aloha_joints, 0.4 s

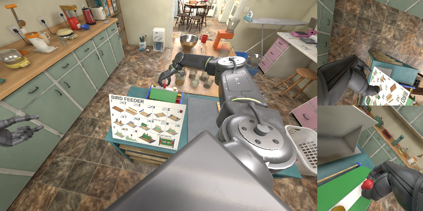R joints 81 60 -100 59 133 -59 -78, 561 -408 183, 0 0 -100, 49 87 0, 27, tips 12 18 104, 17 58 106, 3 57 106, -11 58 103, -23 64 92. L joints 118 65 -118 108 117 -59 135, 505 201 355, 22 -89 -40, 2 -41 91, 25, tips 13 -13 105, 13 -66 106, 6 -37 62, -8 -34 56, -18 -33 50. Torso joints 881. Base. Head -35 52. Camera 116 -44 684, 50 -35 -79, -57 -82 0
[2.063, 1.143, -2.067, 1.892, 2.044, -1.032, 2.354, 0.31, 0.013, -0.013, 0.105, 0.013, -0.066, 0.106, 0.006, -0.037, 0.062, -0.008, -0.034, 0.056, -0.018, -0.033, 0.050, 1.406, 1.053, -1.738, 1.037, 2.327, -1.030, -1.365, 0.34, 0.012, 0.018, 0.104, 0.017, 0.058, 0.106, 0.003, 0.057, 0.106, -0.011, 0.058, 0.103, -0.023, 0.064, 0.092, 0.881, 0.000, 0.000, 0.000, -0.611, 0.906]

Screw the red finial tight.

[2.063, 1.143, -2.067, 1.893, 2.043, -1.032, 2.355, 0.32, 0.013, -0.013, 0.105, 0.013, -0.066, 0.106, 0.005, -0.037, 0.062, -0.008, -0.034, 0.055, -0.018, -0.033, 0.050, 1.411, 1.073, -1.745, 1.076, 2.312, -0.985, -1.304, 0.11, 0.013, 0.023, 0.104, 0.017, 0.052, 0.106, 0.003, 0.053, 0.105, -0.011, 0.049, 0.103, -0.023, 0.055, 0.092, 0.881, 0.000, 0.000, 0.000, -0.608, 0.907]
